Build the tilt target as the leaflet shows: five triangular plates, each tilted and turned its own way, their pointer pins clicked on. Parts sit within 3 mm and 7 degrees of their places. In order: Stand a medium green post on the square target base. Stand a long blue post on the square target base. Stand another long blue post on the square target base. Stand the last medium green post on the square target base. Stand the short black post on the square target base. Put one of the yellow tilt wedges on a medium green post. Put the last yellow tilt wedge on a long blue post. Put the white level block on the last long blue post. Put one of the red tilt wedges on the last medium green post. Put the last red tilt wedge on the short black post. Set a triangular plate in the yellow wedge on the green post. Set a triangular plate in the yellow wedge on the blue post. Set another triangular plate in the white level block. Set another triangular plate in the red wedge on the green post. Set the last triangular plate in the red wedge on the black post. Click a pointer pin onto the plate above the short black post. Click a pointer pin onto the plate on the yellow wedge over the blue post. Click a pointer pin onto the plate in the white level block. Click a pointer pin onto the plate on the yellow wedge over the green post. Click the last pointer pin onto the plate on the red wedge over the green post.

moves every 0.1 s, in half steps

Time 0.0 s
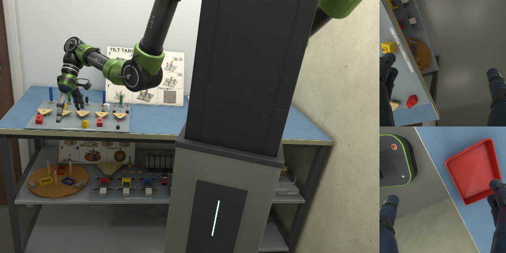C525 R564631591500600500520500598126t500425646i512574647m488574647e585549527 L399632535500600500480500402126t500575645i512426647m488426647e470575498

R502498497 L501498498t500499500i500501500m500501500
R509506494504500500500 L502500508503498502500t500491500i500509500m500509500
R519518486509500501500 L502502527506494506500t500488500i500512500m500512500
R535536470515500502500 L504502550511488509500t500489500i500511500m500511500
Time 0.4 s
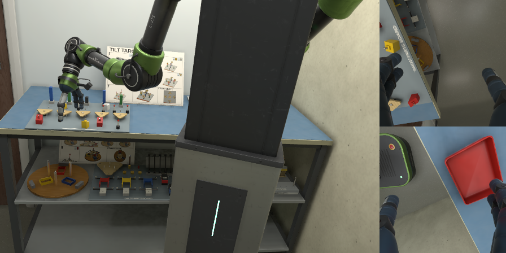C525 R566633590500600503520497598126t500425646i512574647m488574647e586551525 L399632538498600502482502402113t500566646i512436647m488436647e470575499

R551546457522500502500 L505500570515482514500t500489500i500511500m500511500
R562552433528500504500 L511498587521478516500t500489500i500511500m500511500
R566550412531498503500 L516496601526472519500t500489500i500511500m500511500
R563542391529498502500 L524492608529470518500t500489500i500511500m500511500
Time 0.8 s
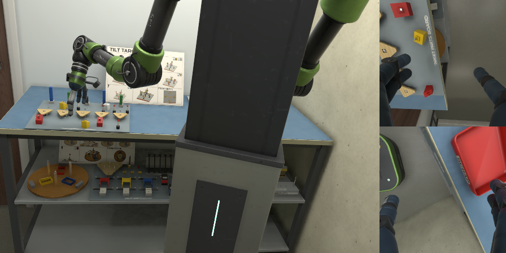C525 R576642579497598519520482596126t500425646i512574647m488574647e592568504 L400632555487598513495512401088t500553646i512448647m488448647e469574503

R556534382527496498500 L530490609527468517500t500489500i500511500m500511500
R546526375523496498500 L535488608526466514500t500489500i500511500m500511500
R541522372518494497500 L543486608527464513500t500489500i500511500m500511500
R537520372514494497500 L549484605527464510500t500489500i500512500m500512500
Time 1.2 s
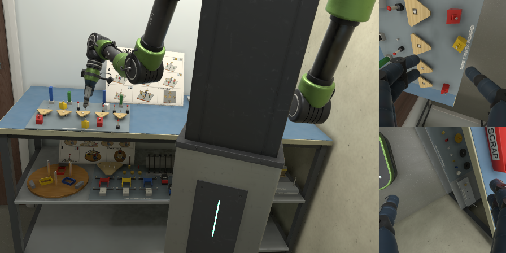C525 R584646561497595531518470594126t500425646i512574647m488574647e597578474 L405631572475594523512526404066t500542646i512459647m488459647e470573508

R533518369509494496500 L559480601527462510500t500488500i500512500m500512500
R533514369507496497500 L566476597526462507500t500488500i500512500m500512500
R533510369505496496500 L576476593526462504500t500487500i500513500m500513500
R533508369 L583472589523462501500t500495499i500504499m500504499
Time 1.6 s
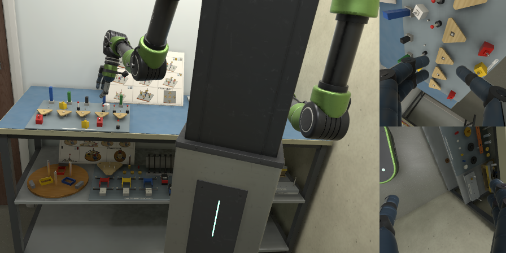C525 R590649538498593536514465593126t500425646i512574647m488574647e600579449 L415627590464588530531541414039t500528646i512473647m488473647e473572514

R532508371500498496500 L589470583523460498500t500486496i500511497m500511497
R531504370496500495500 L596468576524460496500t500496499i500503499m500503499
R532502371493500496500 L602468570522460495500t500488497i500509498m500509498
R531498370492502497500 L608468564520460491500t500503501i500497501m500497501
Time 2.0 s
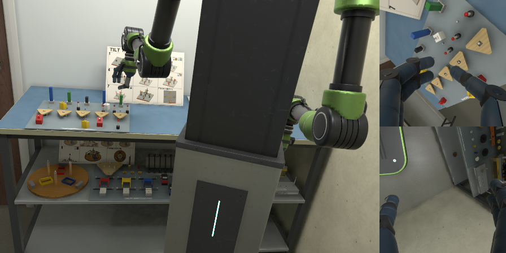C525 R596650513500594534512466593126t500425646i512574647m488574647e600574428 L434621607457584532553552433019t500517643i512481645m488481645e477571519

R529494369490504496500 L613466558518458490500t500496499i500503500m500503500
R524490369490506496500 L613466550517458487500t500506502i500497501m500497501
R519486370488506497500 L615466543516460486500i500499501m500499501
R515482377487508499500 L617464536514460483500i500498501m500498501
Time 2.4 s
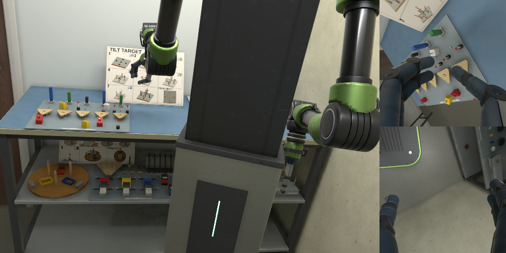C525 R600648493503596529514471595126t500425646i512574647m488574647e595565410 L451616615455584529569554452024t500520645i512480646m488480646e482569523

R508480387487508499500 L617464532512460481500
R504482405488508500500 L616466526511460479500
R501484425491506499500 L615468521510460478500
R501488451493504500500 L613466515506462475500
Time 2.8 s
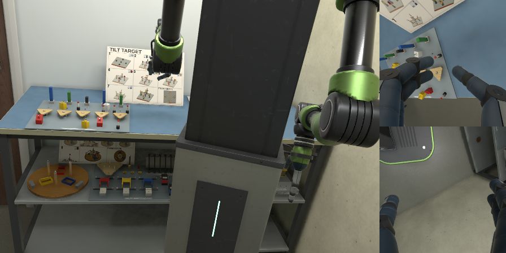C525 R601645475504597522519477596126t500425646i512574647m488574647e588557400 L471611621458587524584547475026t500522645i512479646m488479646e487568527

R498494473 L613464513504462474500
R499498490 L613466508503462473500
L611466504499464471500
L610464502498464470500
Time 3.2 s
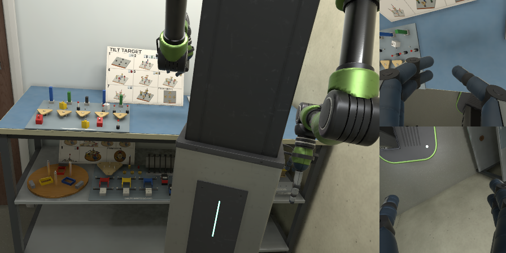C525 R601644472504598520519479596126t500425646i512574647m488574647e587556398 L494604623469594516595532499026t500522645i512479646m488479646e492566530

L610462499496466469500
L610462494493466470500
L609460493492468469500
L604458490491470470500
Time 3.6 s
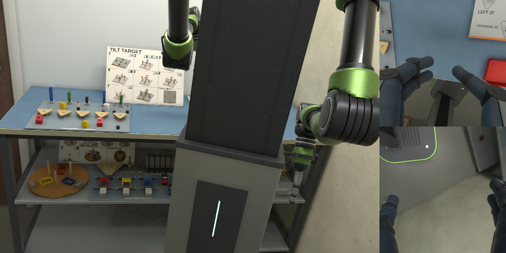C525 R601644472504598520519479596126t500425646i512574647m488574647e587556398 L514598623484599507597514518026t500522645i512479646m488479646e496564533

L595460489489472472500
L579466488492478476500
L563472490494484480500
L540482493494490487500
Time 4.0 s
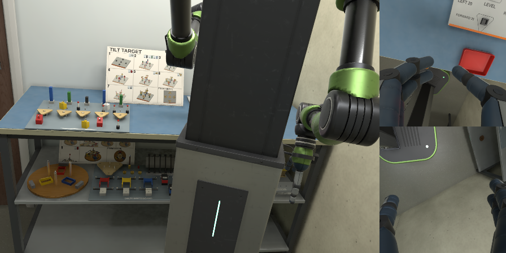C525 R601644472504598520519479596126t500425646i512574647m488574647e587556398 L528592621498600501595502530026t500522645i512479646m488479646e499563534

L520490494
hold
hold
L499498497501500498500
hold
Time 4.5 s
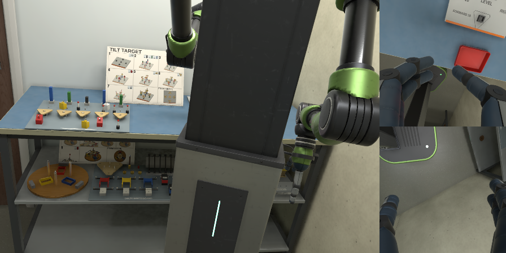C525 R601644472504598520519479596126t500425646i512574647m488574647e587556398 L530591621500600500595500531026t500522645i512479646m488479646e500563535

hold
hold
hold
R500498496 L499498497
hold
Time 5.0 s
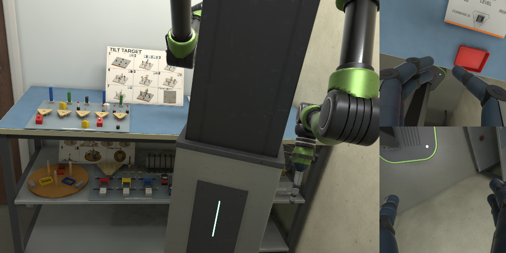C525 R601644472504598520519479596126t500425646i512574647m488574647e587556398 L530591621500600500595500531026t500522645i512479646m488479646e499563534

hold
hold
L499498497 B501501499
B508504494
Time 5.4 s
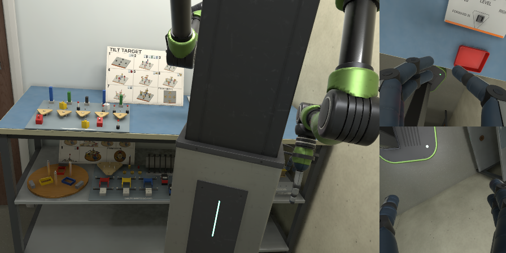C525 R601644472504598520520479596126t500425646i512574647m488574647e586555398 L530591621500600500595500531026t500522645i512479646m488479646e499563535

B521509486
B534515478
B544520472
B549522468
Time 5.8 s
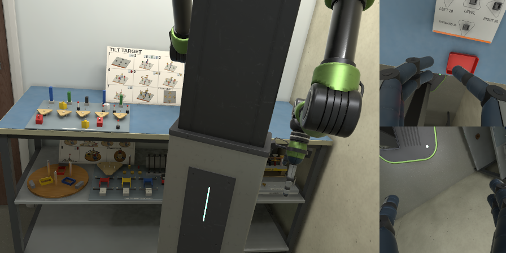C525 R599644483506598520526479594126t500425646i512574647m488574647e580556410 L539591637500600500597500524026t500522645i512479646m488479646e502563551

B550522467
B545520469
B537517475
B524511483
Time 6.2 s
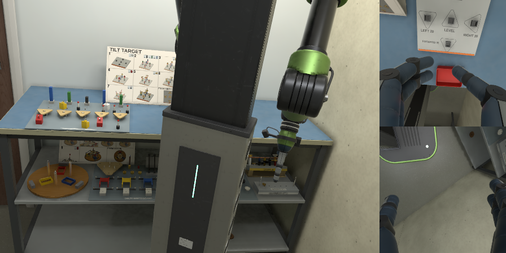C525 R598644499507598519534480592126t500425646i512574647m488574647e572555427 L549592657500600499599500517026t500522645i512479646m488479646e506563575

B511505492
hold
hold
hold
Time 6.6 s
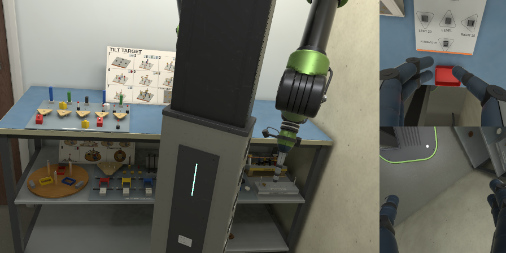C525 R598644498507598519535479591126t500425646i512574647m488574647e570555429 L551591657500600500599500515026t500522645i512479646m488479646e507563578

hold
hold
hold
hold
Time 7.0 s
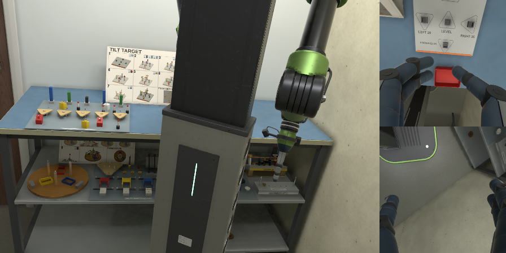C525 R598644500507598519535480591126t500425646i512574647m488574647e571555430 L551592659500600500599500515026t500522645i512479646m488479646e507563578

hold
R499500494
hold
hold
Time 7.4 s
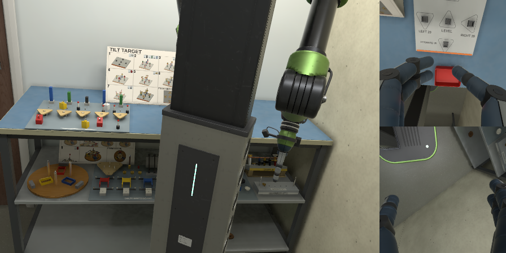C525 R598644499507598519535479591126t500425646i512574647m488574647e571555430 L551591658500600500599500515026t500522645i512479646m488479646e507563578

hold
R500502500 L500502500
R499510497e500510500 L499508497e500510500
R499522497e500522500 L498520496e500524500
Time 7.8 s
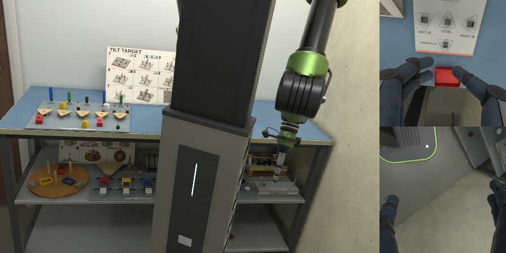C525 R598645500507598519535480591126t500425646i512574647m488574647e571556430 L551592658500600500599500515026t500522645i512479646m488479646e507563578

R498536496e501538498 L499534494e500538500
R499548497e502548501 L499548497e500548500
R499560497e501554503 L499560497e499552497
R500560500e501554503 L498562499e499552497
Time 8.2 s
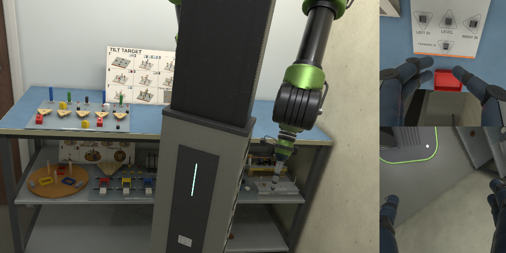C525 R598654499507598519535480591126t500425646i512574647m488574647e571563430 L551601658500600500599500515026t500522645i512479646m488479646e507571578

R500556500e501552503 L498556499e498550499
R498548499e500550500 L498546499e500548500
R499548497e500550500 L499546497e500550500
R499550497e500550500 L499548497e500550500
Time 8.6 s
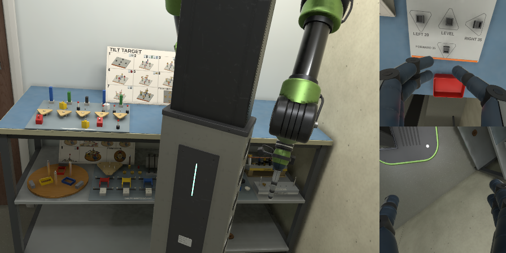C525 R598664500507598519535479591126t500425646i512574647m488574647e571572430 L551610658500600500599500515026t500522645i512479646m488479646e507580578

R499548497e500550500 L499548497e502550501
R499548497e500550500 L499548497e502550501
R498550499e500550500 L501548498e502550501
R498550499e500552500 L501548498e500550500
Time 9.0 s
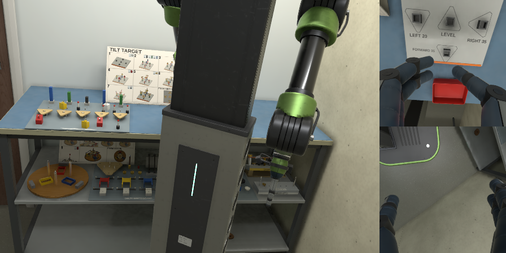C525 R598671500507598519535479591126t500425646i512574647m488574647e571581430 L551618658500600500599500515026t500522645i512479646m488479646e507589578

R500552500e502552501 L499550497e500550500
R501548498e500550500 L498548499e500550500
R499550497e500550500 L498548499e500550500
R499548497e500550500 L498546499e501550503
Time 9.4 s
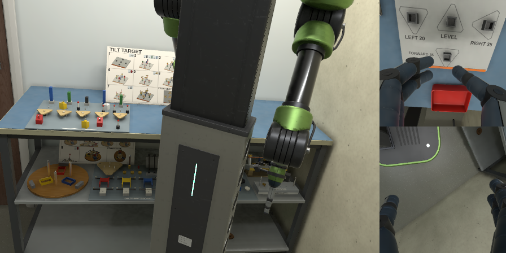C525 R598681500507598519535479591126t500425646i512574647m488574647e571590430 L551628658500600500599500515026t500522645i512479646m488479646e507597578

R498548499e500550500 L499546497e502550501
R498540499e499548497 L499540497e501548503
R498530499e499540497 L499530497e502540504
R499516497
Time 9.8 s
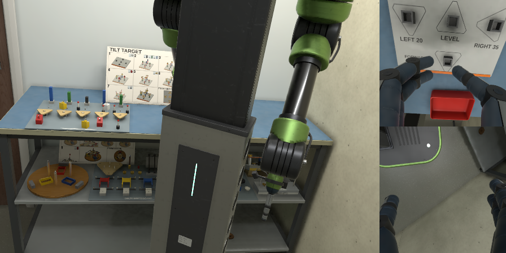C525 R598688500507598519535479591126t500425646i512574647m488574647e571598430 L551635658500600500599500515026t500522645i512479646m488479646e507606578

hold
hold
hold
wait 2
R500500500 L498508499498500499500
